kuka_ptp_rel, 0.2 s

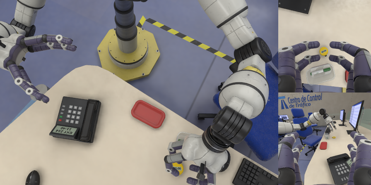R joints 34 25 -6 120 -84 71 -113, 648 -116 311, 22 97 -7, 97 -23 -5, 202, tips 29 -117 235, 29 116 235, -29 116 235, -29 -116 235. L joints 69 43 -42 85 -116 88 -78, 940 440 153, 50 -19 -85, -30 -95 4, 33, tips 29 29 211, 29 -30 211, -29 -29 211, -29 30 211. Torso joints 455. Camera 895 253 1031, -28 -5 -96, -17 99 0

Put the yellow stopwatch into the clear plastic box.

L: PTP_REL {A1 0.46, A2 -0.97, A3 -1.46, A4 0.10, A5 -3.19, A6 1.17, A7 4.95}
L: GRIP(33.3)
